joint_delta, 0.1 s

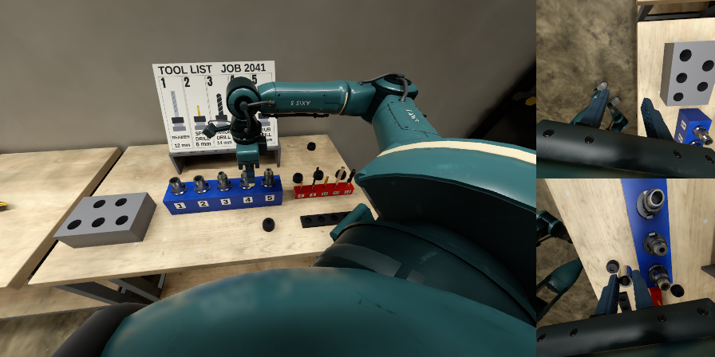R joints 88 60 -85 120 -89 94 4, 390 -241 993, -1 0 -100, 83 -56 0, 21. L joints 93 50 -81 93 -87 101 -97, 493 266 1051, 0 0 -100, 64 -77 0, 50. Torso joints 410. Base. Head -40 46. Camera 91 -52 1339, 53 -45 -72, -64 -76 0

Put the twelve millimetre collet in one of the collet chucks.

R502416500422493502505479 L501500501499501501500500 B500500500 E500500
